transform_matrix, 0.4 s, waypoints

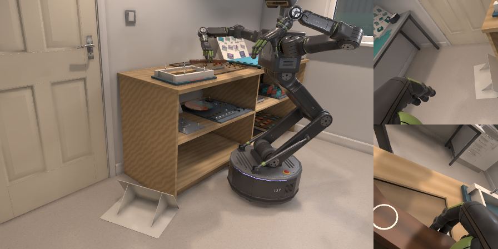R 386 -415 899, -1 0 -100, -22 98 0, 46, tips 15 19 124, 24 78 125, 6 82 125, -9 40 59, -21 38 54. L 282 431 1057, 0 0 -100, -100 0 0, 96, tips 15 12 123, 21 -106 124, 4 -106 125, -13 -107 122, -28 -104 102. Base. Camera 840 1793 1254, -13 -92 -37, -99 12 3
right matrix: -0.975 -0.220 -0.006 0.386 -0.220 0.975 0.000 -0.415 0.006 0.001 -1.000 0.899; gripper: 0.046; thumb: 0.015 0.019 0.124; index: 0.024 0.078 0.125; middle: 0.006 0.082 0.125; ring: -0.009 0.040 0.059; little: -0.021 0.038 0.054
left matrix: -0.001 -1.000 -0.001 0.282 -1.000 0.001 0.005 0.431 -0.005 0.001 -1.000 1.057; gripper: 0.096; thumb: 0.015 0.012 0.123; index: 0.021 -0.106 0.124; middle: 0.004 -0.106 0.125; ring: -0.013 -0.107 0.122; little: -0.028 -0.104 0.102
base: 0.000 0.000 0.000

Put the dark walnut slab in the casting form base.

right matrix: -0.976 0.217 -0.001 0.411 0.217 0.976 -0.003 -0.369 0.000 -0.003 -1.000 0.912; gripper: 0.031; thumb: 0.020 0.061 0.108; index: 0.022 0.052 0.119; middle: 0.005 0.061 0.120; ring: -0.009 0.040 0.058; little: -0.020 0.038 0.054
left matrix: -0.001 -1.000 -0.002 0.282 -1.000 0.001 0.003 0.431 -0.003 0.002 -1.000 1.057
